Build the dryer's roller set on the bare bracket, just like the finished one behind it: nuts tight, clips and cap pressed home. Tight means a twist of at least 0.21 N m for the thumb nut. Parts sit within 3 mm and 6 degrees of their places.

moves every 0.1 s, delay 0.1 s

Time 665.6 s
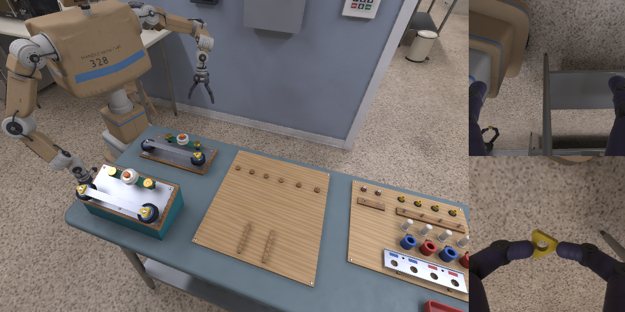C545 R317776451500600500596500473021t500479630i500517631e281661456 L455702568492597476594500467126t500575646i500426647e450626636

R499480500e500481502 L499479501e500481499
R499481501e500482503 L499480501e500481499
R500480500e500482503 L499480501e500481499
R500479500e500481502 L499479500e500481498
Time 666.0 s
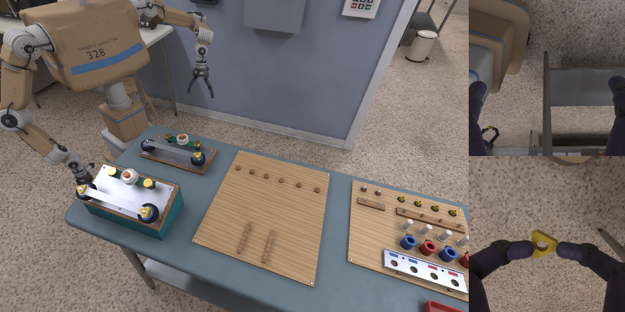C545 R317766451500600500596500473021t500479630i500517631e280653457 L455692568492597476594500467126t500575646i500426647e450618636

R499479501e500481502 L499479500e500481498
R499479501e500481503 L499479500e500481498
R499479500e500481503 L499478501e500480499
R499480500e501481503 L499480501e500481499
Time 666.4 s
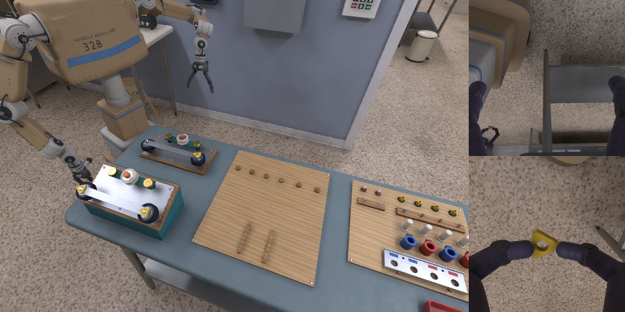C545 R317759451500600500596500473021t500479630i500517631e280644459 L455684568492597476594500467126t500575646i500426647e450609636

R499485500e504484505 L499484501e499483498
R500490500e504489505 L499489500e500488498
R500494501 L499495500500500500500
R499497500
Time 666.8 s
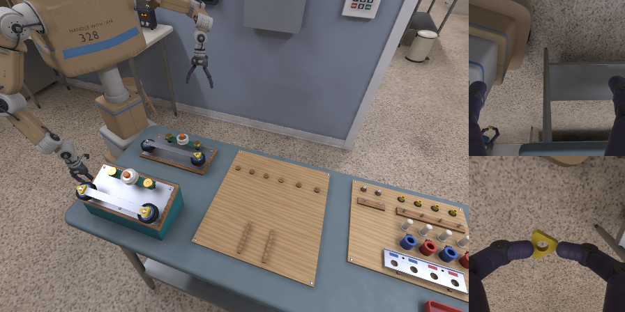C545 R317753451500600500596500473021t500479630i500517631e281639460 L455679568492597476594500467126t500575646i500426647e450603635

L499498501
hold
hold
R500492499
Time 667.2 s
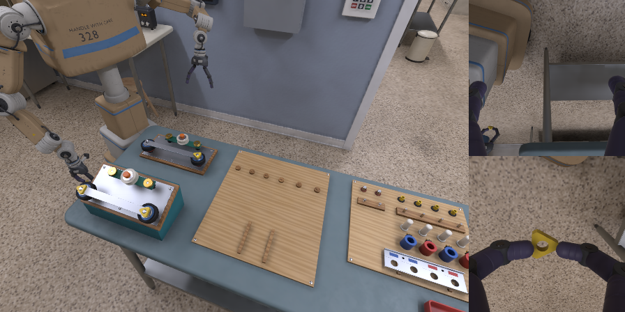C545 R317753451500600500596500473021t500479630i500517631e281639460 L455679568492597476594500467126t500575646i500426647e450603636

R501484496500499500500
R502476493500498500500
R501468491500497500500
R501462490500497500500
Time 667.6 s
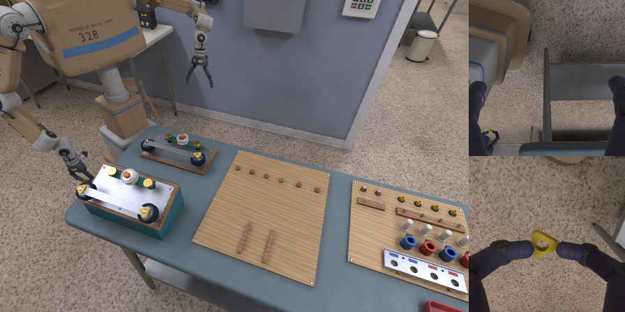C545 R317745448500600500597500475021t500479630i500517631e275635456 L455679568492597476594500467126t500575646i500426647e450603636

R501459489500497500500
R502457488500497500500
R504457488501496500500
R504458488501496500500
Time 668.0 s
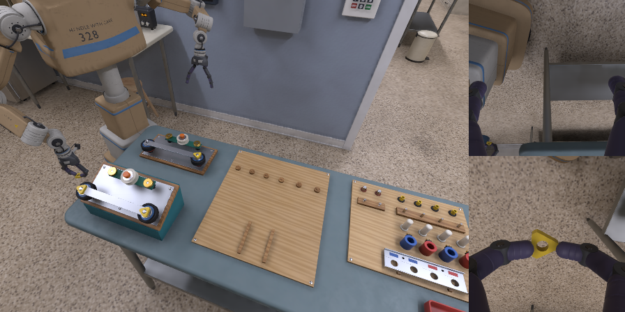C545 R318727443500600499598500480020t500479630i500516631e270627450 L455679568492597476594500467126t500575646i500426647e450603636

R504457488501496500500
R504457487501495501500e504480477
R503456485500494501500e507472470
R502457484501494501500e507466469
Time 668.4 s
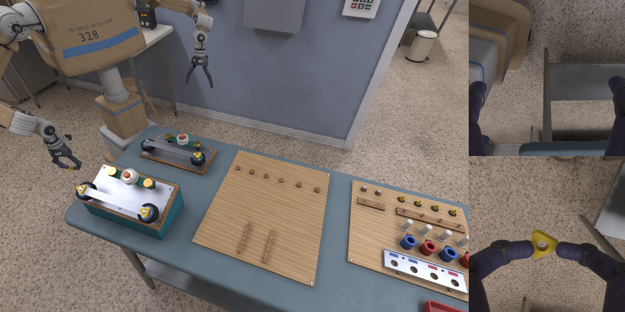C545 R321706437500600499599500489016t500481629i500514630e271617440 L455679568492597476594500467126t500575646i500426647e450603636

R502457485501494500500t500503499i500496498e507464472
R504458488501495500500i500497499e507467477
R498510504500502500500t500504501i500497502e500510506
hold
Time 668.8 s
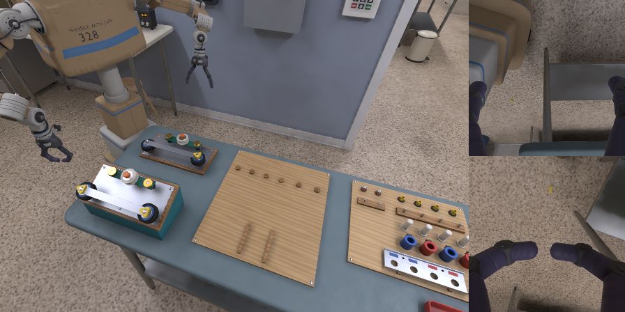C545 R323692431501600498600499495009t500484628i500510628e272609433 L455679568492597476594500467126t500575646i500426647e450603636

Rt500504502i500497502
Rt500504501i500496501
Rt500504500i500496500
Rt500505500i500497500
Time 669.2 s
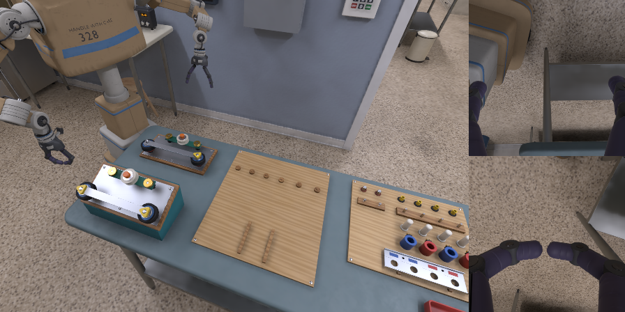C545 R321700434500600499600500492001t500489630i500507631e271611435 L455679568492597476594500467126t500575646i500426647e450603636

Rt500504500
Rt500504500
Rt500501499i500496498
Rt500503497i500493496
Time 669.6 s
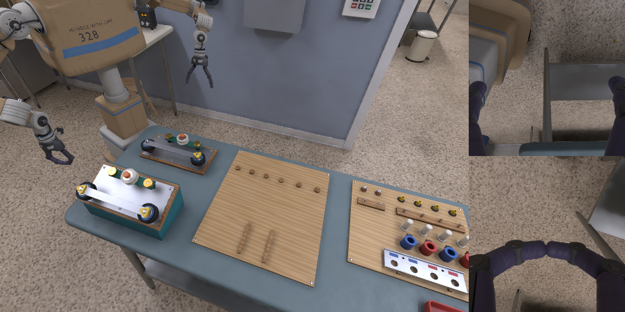C545 R321700434500600499600500492000t500492631i500506632e271611435 L455679568492597476594500467126t500575646i500426647e450603636

hold
hold
hold
hold
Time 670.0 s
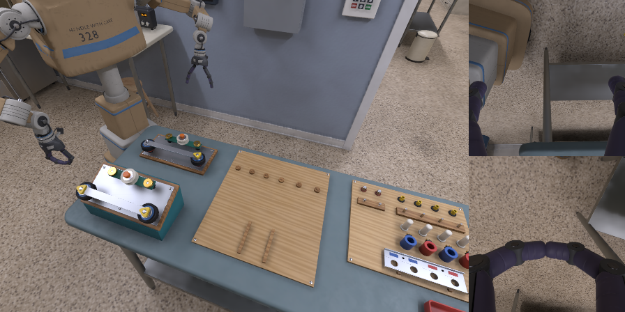C545 R321700434500600499600500492000t500492630i500504631e271611435 L455679568492597476594500467126t500575646i500426647e450603636

hold
hold
hold
B499503496
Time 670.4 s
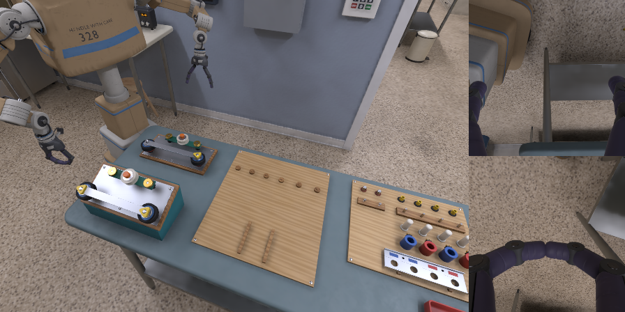C545 R321700434500600499600500492000t500492630i500504631e271611435 L455679568492597476594500467126t500575646i500426647e450603636

B498509487
R500498502 B496517476
B494525464
B493532454
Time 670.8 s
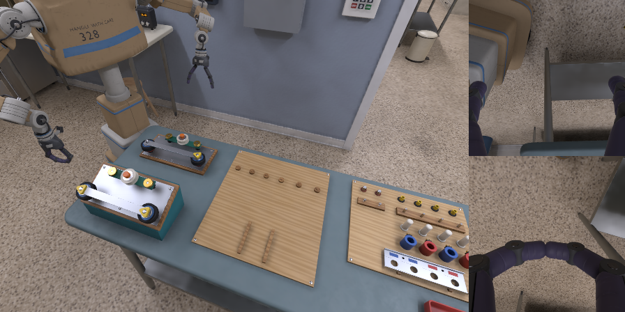C545 R316700442500600499599500485000t500492630i500504631e267611447 L459678567490597477592500460126t500575646i500426647e459603635

R500498502 B492539445
B491544436
B490548431
B490552427
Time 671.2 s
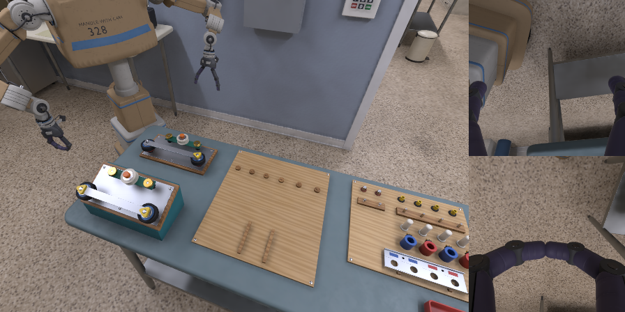C545 R307700463500600499595499469000t500492630i500504631e259611480 L469679563486597478584500446126t500575646i500426647e483603628

B490553424
B489553423
B489554424
B490552427
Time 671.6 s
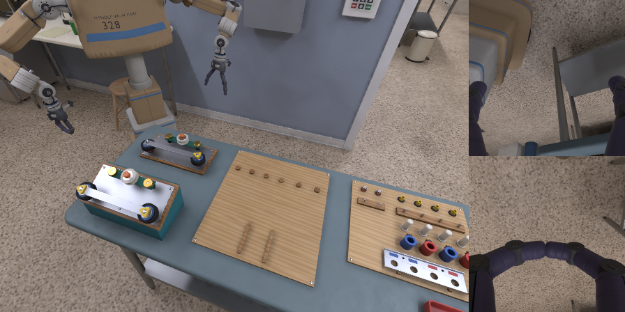C545 R301700494500600499585499448000t500492630i500504631e258611523 L481679554482597482570500428126t500575646i500426647e510603614

B491546434
B491542439
B492537448
B494529459
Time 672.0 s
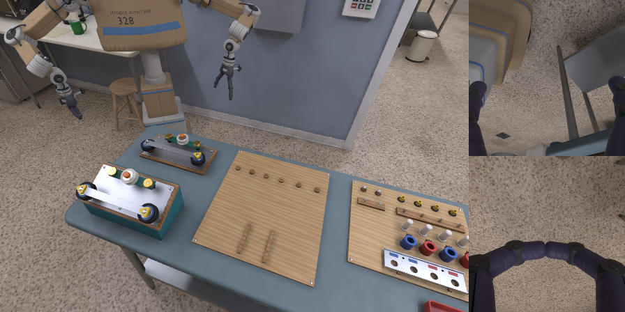C545 R302699521499600499573500432000t500492630i500504631e264611555 L490679545478597486554500416126t500575646i500426647e528603599

B495522469
B497513481
B499506492
B500505498
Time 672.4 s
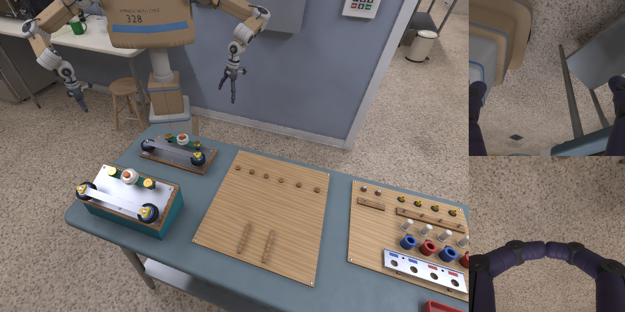C545 R303699532499600499568500426000t500492630i500504631e267611567 L493679540477597488547500412126t500575646i500426647e534604593

B501508498
B502515496
B504522495
B505529493
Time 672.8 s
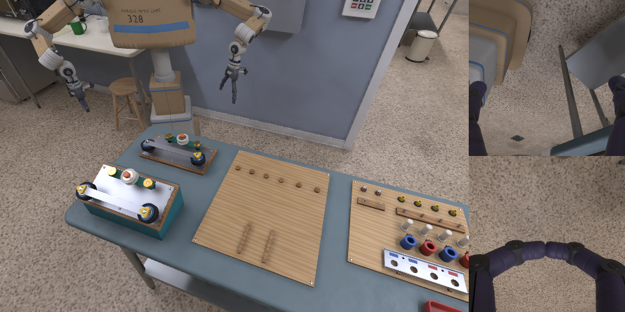C545 R307700533500600499567499426000t500492630i500504631e274611568 L496678539478597488546500411126t500575646i500426647e541603592

B505535491
B506540489
B507546488
B508550487
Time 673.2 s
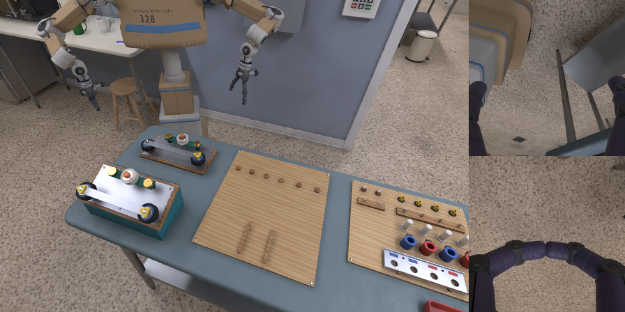C545 R325700536499600499564499423000t500492630i500504631e290611572 L514678536477597489543500410126t500575646i500426647e559603587

B508555486
B509560484
B510562483
B511566483
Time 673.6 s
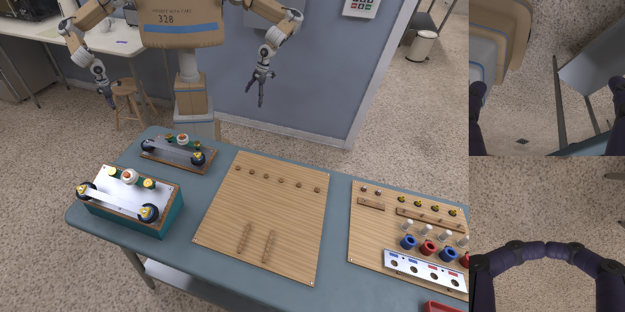C545 R344700539499600499561499421000t500492630i500504631e315611577 L534678531477597490539500408126t500575646i500426647e584603579

B511569482
B510569482
B511572481
B511570482
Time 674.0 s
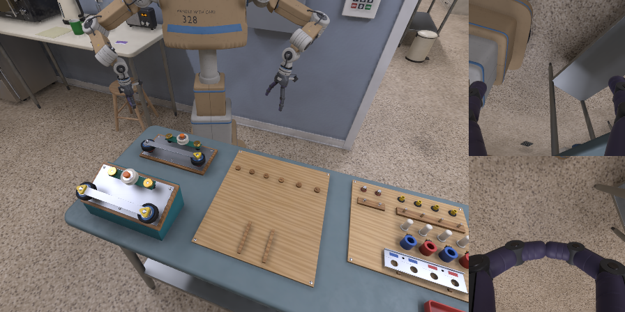C545 R376700542499600499556499417000t500492630i500504631e345611581 L564678522476597491534500406126t500575646i500426647e613603568

B511569482
B511570482
B511568482
B510566482
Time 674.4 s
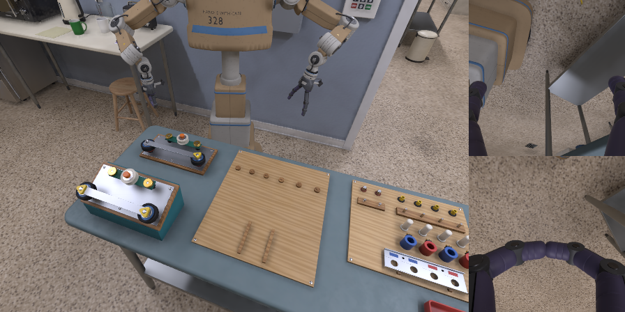C545 R403700542499600499551500414000t500492630i500504631e375611583 L590679512475597493528500404126t500575646i500426647e642603555

B510564483
B509560484
B508555486
B508552487
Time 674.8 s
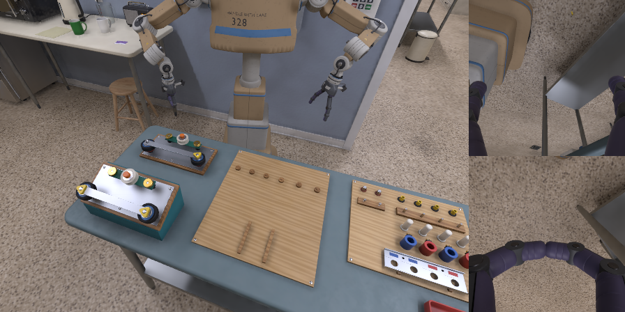C545 R425699542499600499547500412000t500492630i500504631e401611584 L611679503475597494524500403126t500575646i500426647e667603543

B508547488
B506541489
B505536490
B505530492
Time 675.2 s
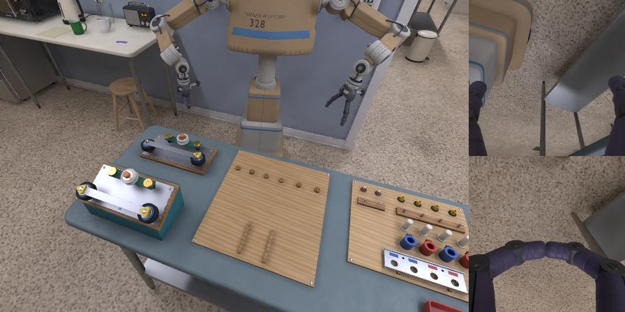C545 R444700540499600499544500410000t500492630i500504631e419611584 L628679494475597495520500402126t500575646i500426647e683603533

B504523494
B502516496
B501511497
hold
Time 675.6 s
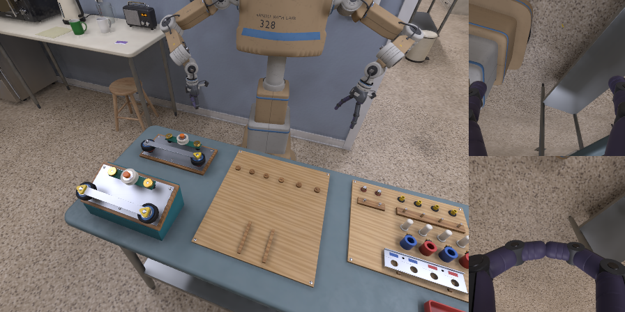C545 R451700539499600499543500410000t500492630i500504631e427611583 L634679491475597495519500402126t500575646i500426647e690603529

B502504500
B504510500
B506517499
B508523498
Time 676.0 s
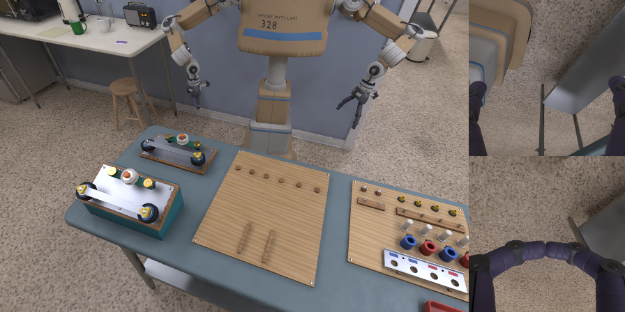C545 R453700538499600499543499410000t500492630i500504631e431611581 L636678490475597495519500402126t500575646i500426647e694603527

B510529498
B512534498
B515541498
B517546498
